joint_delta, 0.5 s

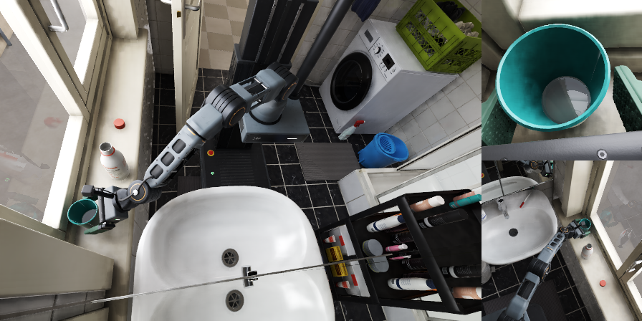R joints 51 71 54 -92 25 -73, 472 -629 59, 16 -85 -50, -98 -18 0, 94. Torso joints 470. Camera 694 -370 811, -45 26 -86, 14 97 22

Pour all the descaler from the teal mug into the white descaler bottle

R499500500495501504460
